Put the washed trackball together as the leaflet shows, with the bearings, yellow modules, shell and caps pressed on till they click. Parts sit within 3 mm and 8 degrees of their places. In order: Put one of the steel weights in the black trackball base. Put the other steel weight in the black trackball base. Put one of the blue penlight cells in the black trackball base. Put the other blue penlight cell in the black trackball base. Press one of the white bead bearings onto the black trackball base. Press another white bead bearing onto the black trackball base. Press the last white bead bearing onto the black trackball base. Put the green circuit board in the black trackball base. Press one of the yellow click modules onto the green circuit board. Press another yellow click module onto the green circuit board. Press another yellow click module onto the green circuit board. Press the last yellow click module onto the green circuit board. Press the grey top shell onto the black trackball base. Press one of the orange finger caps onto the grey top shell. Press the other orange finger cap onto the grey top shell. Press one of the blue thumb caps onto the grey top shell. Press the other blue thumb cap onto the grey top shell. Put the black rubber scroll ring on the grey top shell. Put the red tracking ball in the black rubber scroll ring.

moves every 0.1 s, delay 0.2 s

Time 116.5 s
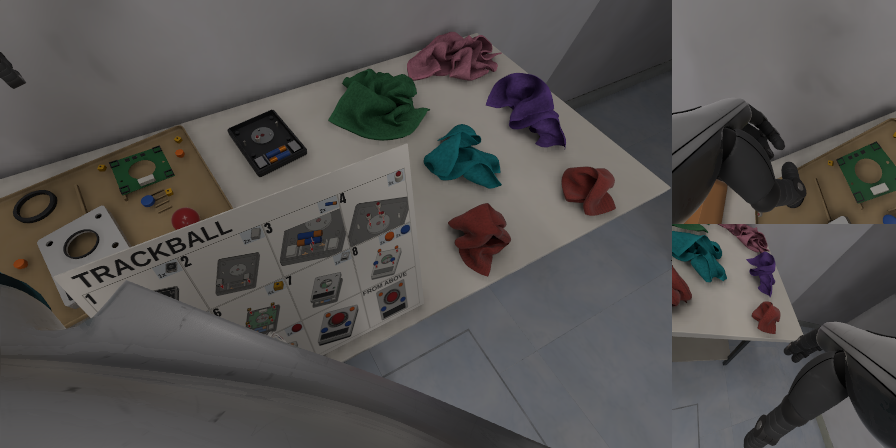C559 R623595278500600500534500594096t515488623i521606624m504606625e612578190 L382573355500600500570500428011t518471606i517434608m507456574e370551275 E520560

hold
L498503499
L495506497
L486515493
L477524488501500501500
L466532482
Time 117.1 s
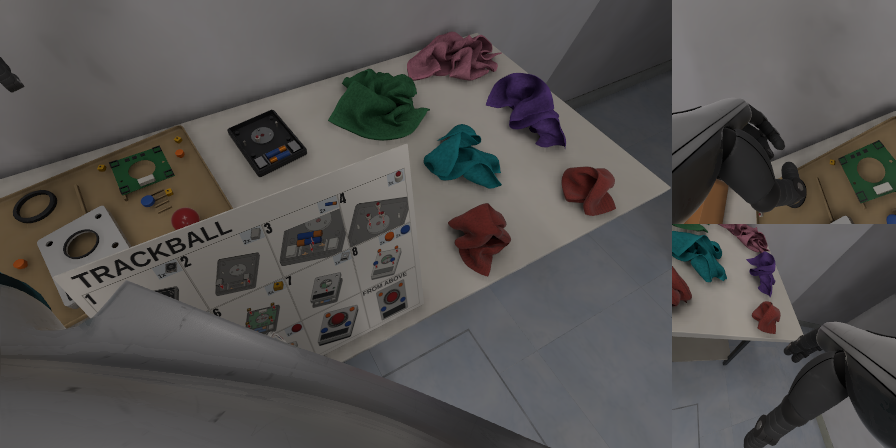C559 R623595278500600500534500594096t515488623i521606624m504606625e612578190 L379576354500600500570500428011t518471606i517434608m507456574e370554273 E520560

L459536479501500501500e505527462
L454539477e506522461
L453539476501499501500
L453539475
L453539475501500502500
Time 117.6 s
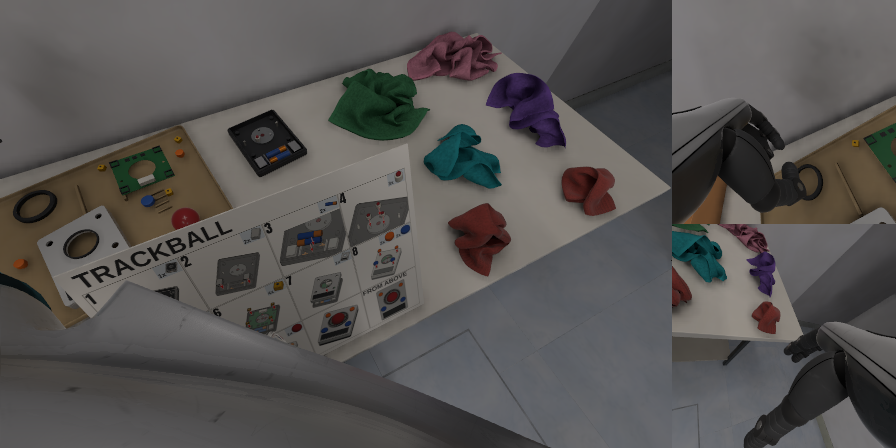C559 R623595278500600500534500594096t515488623i521606624m504606625e612578190 L357595343499600501570502429011t518471606i517434608m507456574e373568254 E520560

L453539476502500502500
L453539476
L453539476501500501500e505504488
L454539476501500502500e503502493
L457539478502500502500
